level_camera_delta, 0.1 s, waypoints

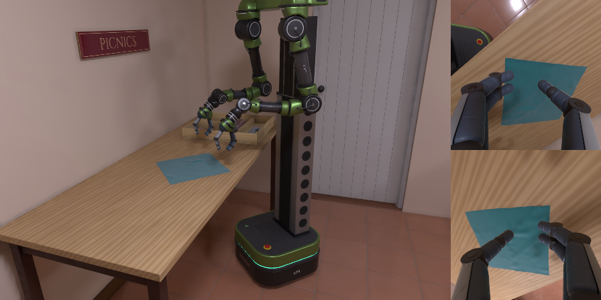R -157 582 1925, -20 98 -9, 91 22 37, 40, tips 0 -29 145, 12 28 147, -12 28 147. L -27 583 1649, -20 98 -9, -86 -22 -46, 39, tips 0 29 145, 12 -28 147, -12 -28 146. Base. Camera 726, -1 34 94, 100 3 0

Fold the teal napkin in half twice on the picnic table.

R464481481505500490501t500500500i500500500m500501500 L461482485503500494501t500500500i500499500m500499500 B500500500
